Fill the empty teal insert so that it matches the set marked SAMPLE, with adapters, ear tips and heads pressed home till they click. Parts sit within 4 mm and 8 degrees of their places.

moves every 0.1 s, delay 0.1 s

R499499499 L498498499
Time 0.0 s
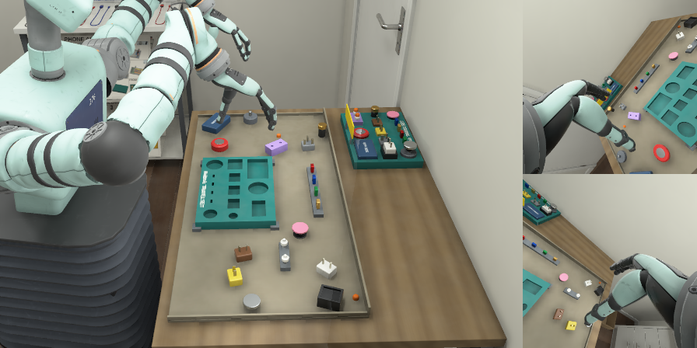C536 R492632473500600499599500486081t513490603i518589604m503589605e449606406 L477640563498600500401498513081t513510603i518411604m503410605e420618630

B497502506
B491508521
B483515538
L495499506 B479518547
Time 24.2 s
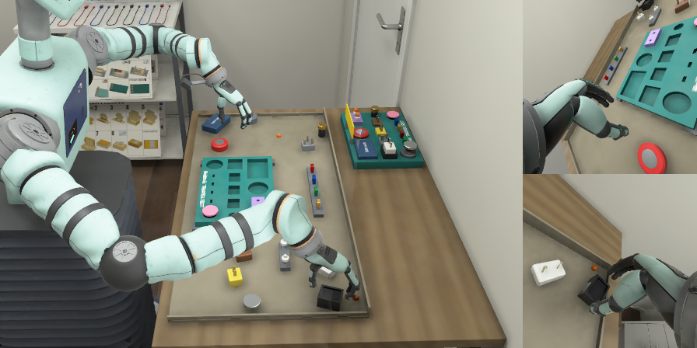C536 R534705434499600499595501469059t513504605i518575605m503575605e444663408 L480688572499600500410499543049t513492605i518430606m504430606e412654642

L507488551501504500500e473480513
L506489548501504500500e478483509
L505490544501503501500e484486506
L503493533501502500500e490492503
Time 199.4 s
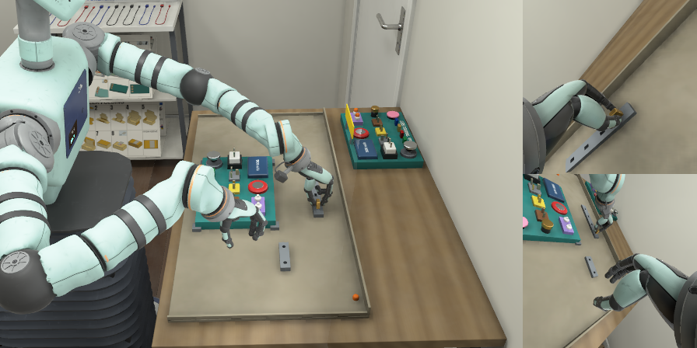C536 R490681444501600499584500554039t512514605i518565606m504565605e415646383 L534710506499600500400499497002t513472605i514452606m506463562e457659560

Lt501496499i501506498
Lt501492497i501510496m500500498
Lt501488496i502512495m500500497
hold
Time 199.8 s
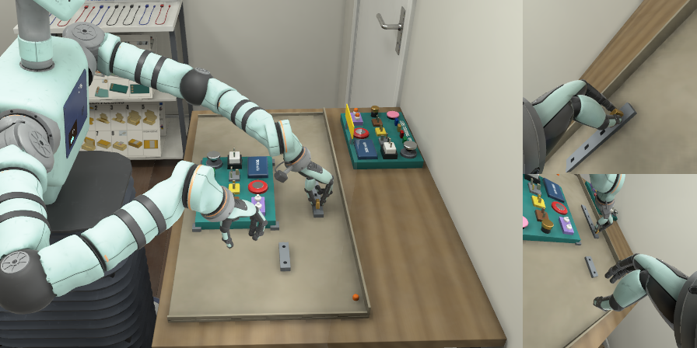C536 R490681444501600499584500554039t512514605i518565606m504565605e415646383 L534710506499600500400499497000t513471605i514454606m506463561e457659560

Lt501487496i502512495m500500497
hold
Lm500500497
L498497501
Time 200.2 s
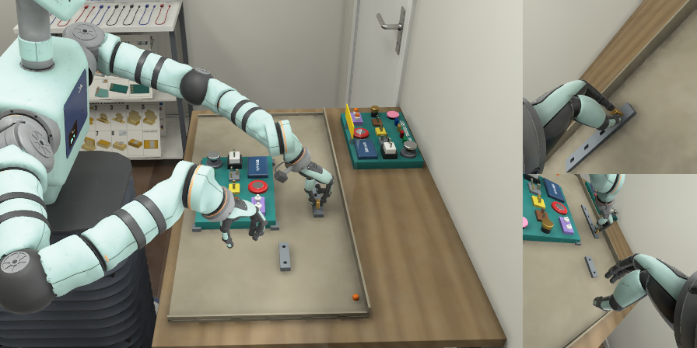C536 R490681444501600499584500554039t512514605i518565606m504565605e415646383 L534710506499600500400499497000t512470604i514454606m506463557e457659560

L498490501
L495483502t501488496m500500498
L482480504501500499500e503496518
L468481507e503500529
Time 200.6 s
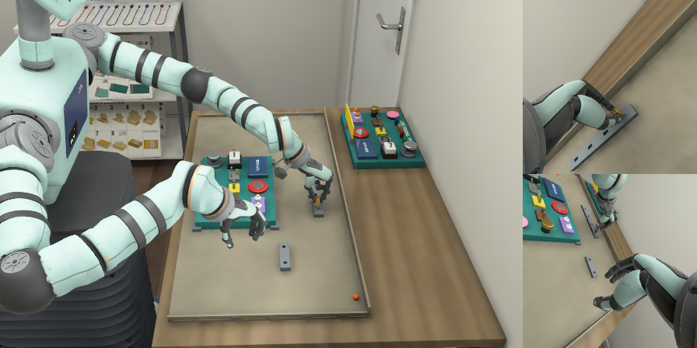C536 R490681444501600499584500554039t512514605i518565606m504565605e415646383 L532705506499600500400499497000t512470604i514454606m506463555e458657565

L456484510502500499500t502488496m500499498e500505534
L449488511502500499500e498508532
L446489510502500499500e497507526
L446488509503500499500
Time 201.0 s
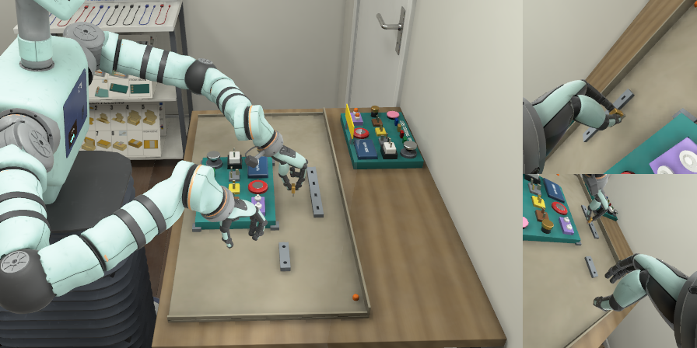C536 R490681444501600499584500554039t512514605i518565606m504565605e415646383 L513699510503600502400503497000t512470604i514454606m506462553e457660579

L446489509503500499500
L446490510503499500500
L445490510503499500500
L445490510503500499500
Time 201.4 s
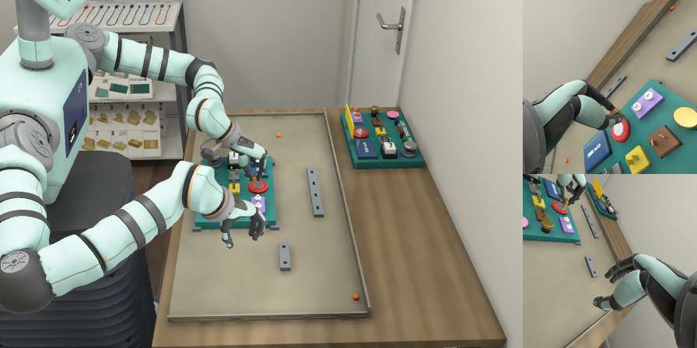C536 R490681444501600499584500554039t512514605i518565606m504565605e415646383 L489695514505600505400505497000t512470604i514454606m506462553e456661586

L450494508
L458500506502500500500e508475496
L472510504e506479494
L485518503502499501500
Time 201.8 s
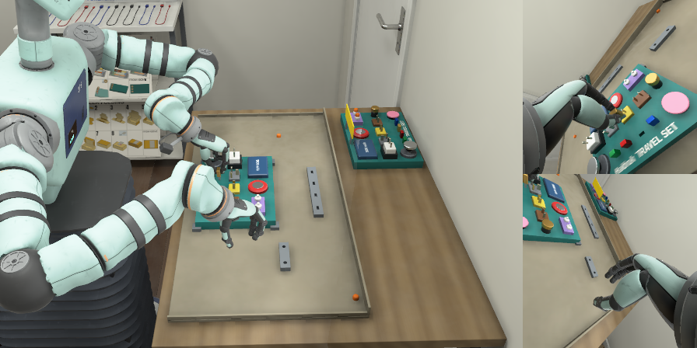C536 R490681444501600499584500554039t512514605i518565606m504565605e415646383 L470694516508599507400508498000t512470604i514454606m506462553e458653586

L493520502
L497518501
L499510501
hold
